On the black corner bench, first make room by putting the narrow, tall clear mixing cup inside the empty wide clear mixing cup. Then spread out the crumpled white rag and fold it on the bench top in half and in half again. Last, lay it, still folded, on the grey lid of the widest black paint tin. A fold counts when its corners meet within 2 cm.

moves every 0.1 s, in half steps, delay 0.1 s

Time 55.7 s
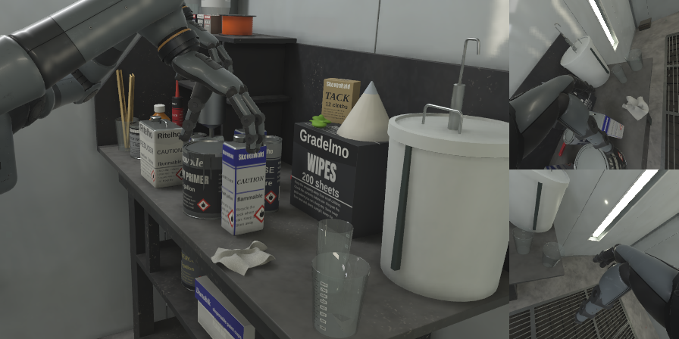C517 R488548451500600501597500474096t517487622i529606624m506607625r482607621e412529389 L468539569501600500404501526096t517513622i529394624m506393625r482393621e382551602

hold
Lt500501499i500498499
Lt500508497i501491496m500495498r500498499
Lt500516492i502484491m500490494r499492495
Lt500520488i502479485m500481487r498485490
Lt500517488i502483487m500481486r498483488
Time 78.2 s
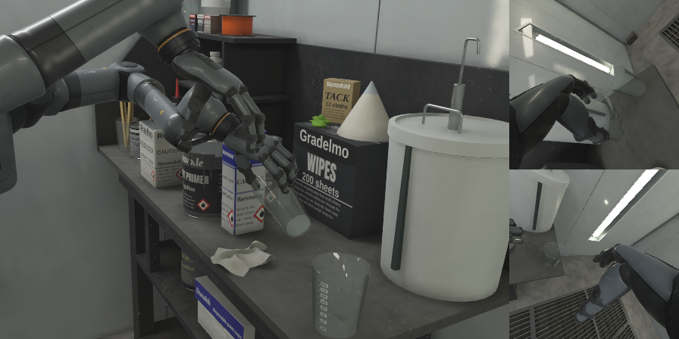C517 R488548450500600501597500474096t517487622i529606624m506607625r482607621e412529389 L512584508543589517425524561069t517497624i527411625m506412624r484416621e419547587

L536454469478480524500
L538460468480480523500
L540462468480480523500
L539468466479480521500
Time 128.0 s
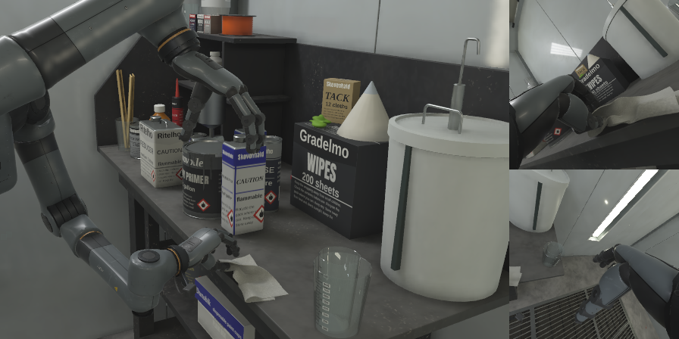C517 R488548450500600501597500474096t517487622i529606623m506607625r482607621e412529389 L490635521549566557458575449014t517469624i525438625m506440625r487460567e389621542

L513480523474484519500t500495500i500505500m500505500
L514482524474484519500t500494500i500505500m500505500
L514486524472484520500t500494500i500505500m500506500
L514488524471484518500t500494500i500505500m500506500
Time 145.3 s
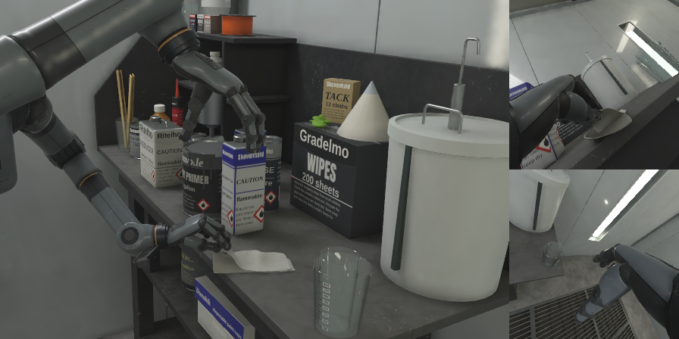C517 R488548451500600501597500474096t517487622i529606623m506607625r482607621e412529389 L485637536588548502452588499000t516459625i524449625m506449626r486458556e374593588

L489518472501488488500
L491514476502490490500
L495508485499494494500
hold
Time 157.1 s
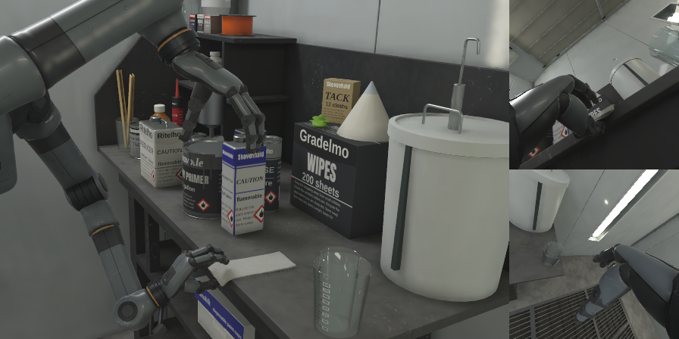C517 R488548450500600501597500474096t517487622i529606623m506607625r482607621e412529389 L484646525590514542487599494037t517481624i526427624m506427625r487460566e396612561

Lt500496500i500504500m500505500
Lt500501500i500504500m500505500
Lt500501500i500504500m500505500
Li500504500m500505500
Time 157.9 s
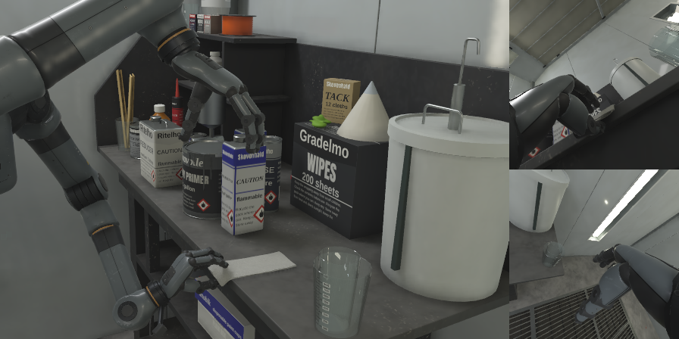C517 R488548450500600501597500474096t517487622i529606623m506607625r482607621e412529389 L484646525590514542487599494026t517481624i525437625m506440625r487460566e396612561

Li500505500m500505500
Li500505500m500505500
Li500505500m500505500
Li500505500m500504500
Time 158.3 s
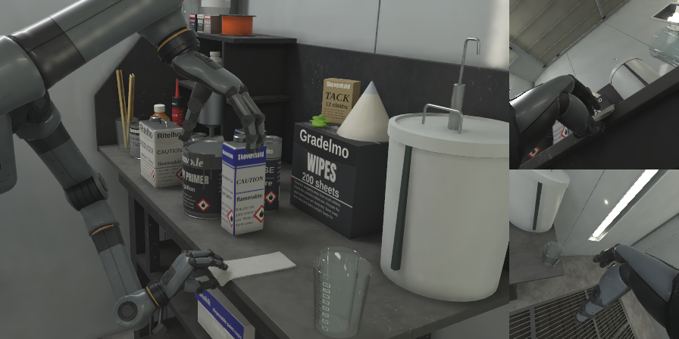C517 R488548450500600501597500474096t517487622i529606623m506607625r482607621e412529389 L484646525590514542487599494020t517481624i524443625m506446625r487460566e396612561

Li500505500m500503500
Li499505500m500505500
Li499506500
Lt500492499i500502499m500503498
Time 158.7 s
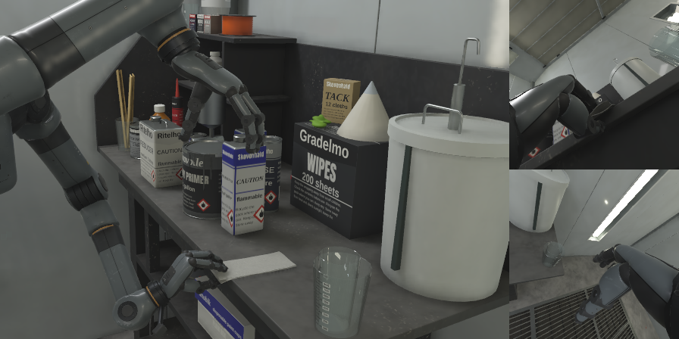C517 R488548450500600501597500474096t517487622i529606623m506607625r482607621e412529389 L484646525590514542487599494016t517481624i524448625m506449626r487460566e396612561

Lt501484498i500505498m500506496r500500498
Lt502476496i499508497m500510495r500500497
L501502502t502472493i499510496m500512494r500500497
Lt502472493i499511496m500513494r500500497
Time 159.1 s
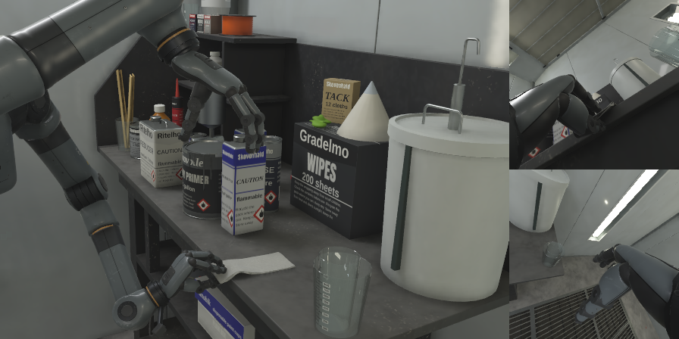C517 R488548450500600501597500474096t517487622i529606623m506607625r482607621e412529389 L484646525590514542488599494013t517480624i524451624m506450625r487460564e396612561

Lt502471493r500500497
L504490505497500508500r500500497
L510472506490500520500t502470492i499509496r500500497
L513458509485500529500t502468492r500500497
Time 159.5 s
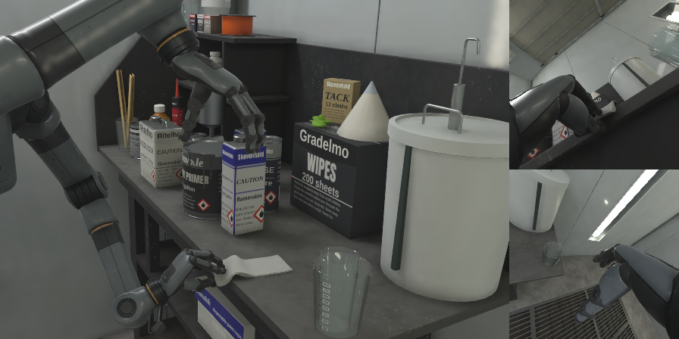C517 R488548450500600501597500474096t517487622i529606623m506607625r482607621e412529389 L485645525589519541483598492011t516482625i523456622m506453625r487460561e396612562

L516448510486500531500m500507495
L516440510487500528500m500504497r500499498
L526448518488498530500
L529466515486500531500r500499499
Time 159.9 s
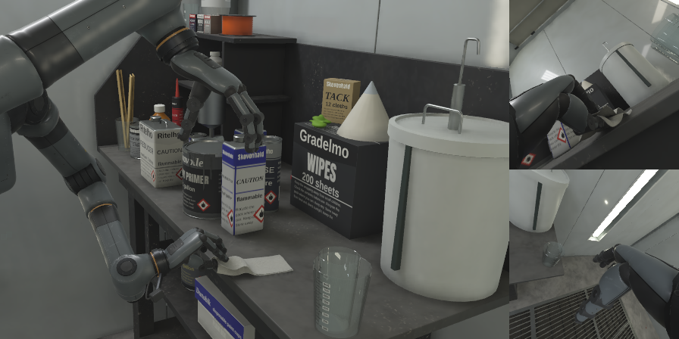C517 R487547450501600501597500474096t517487622i529606623m506607625r482607621e412529389 L487636527582544538460590481000t515473624i523459621m506459621r487459558e392606572

L530470512484502532500r500499499
L530472512484502532500r500499499
L528470511486500531500r500499499e510478517
L528472513486500531500
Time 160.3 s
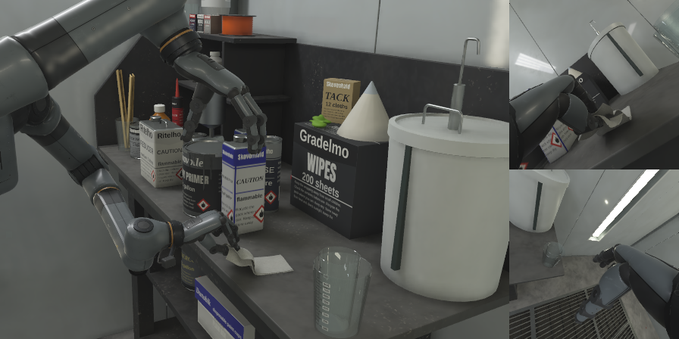C517 R489548451500600501597500474096t517487622i529606623m506607625r482607621e412529389 L494630530568566531440575472000t515472624i523459621m506458621r487458557e392602578

L533476518487502533500m500504498
L537484518485502534500
L540486519484500532500
L539488517484500532500
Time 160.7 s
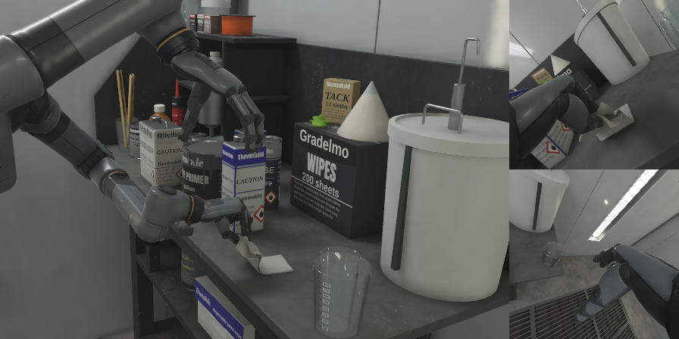C517 R488548450500600501597500474096t517487622i529606623m506607625r482607621e412529389 L501626533550584522424555465000t515472624i523459621m506458622r486457556e396598580

L535492517487502533500
L534498515487502533500
L535504517487500533500e539482494
L536508516485500534500
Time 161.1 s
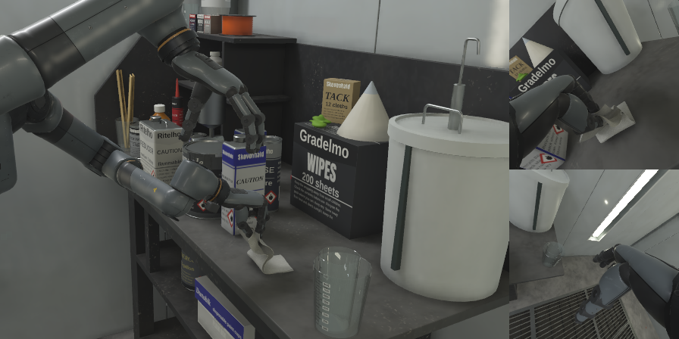C517 R488548450500600501597500474096t517487622i529606623m506607625r482607621e412529389 L508626536528595512413530461000t515472624i523459621m506458622r486457556e402595579

L537508518485502534500
L536512514484502532500t503477493
L534512515486500531500
L532514516487500533500
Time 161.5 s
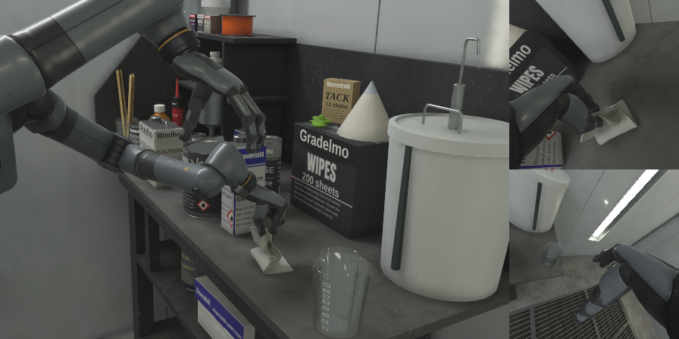C517 R488548450500600501597500474096t517487622i529606623m506607625r482607621e412529389 L515628539504600501408504460000t515471624i523458622m506457622r486457556e411592576

L532514516487500533500
L530518512486502531500
L528520511486502531500
L526524512486500531500
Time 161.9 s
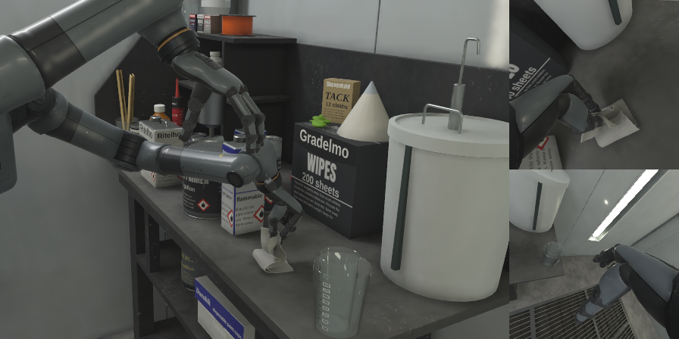C517 R488548450500600501597500474096t517487622i529606623m506607625r482607621e412529389 L521632542479597491410477462000t515471624i523458622m506457622r486457556e422589570

L523530511488500530500
L520532508490500525500
L517534507491500522500
L512526506494500516500
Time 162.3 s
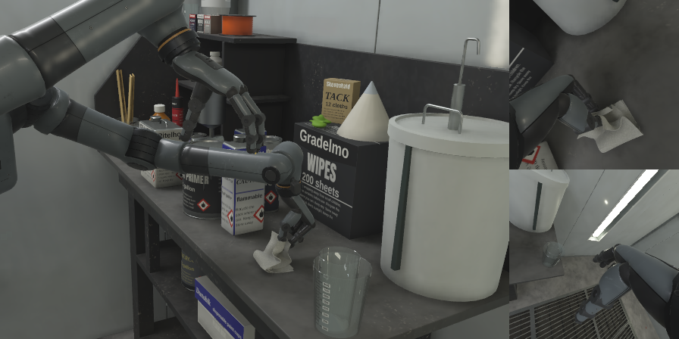C517 R488548450500600501597500474096t517487622i529606623m506607625r482607621e412529389 L525638544459589482418455465000t516471624i523458622m506457622r486457556e433584559

hold
hold
L496500502
L498500501500500500500
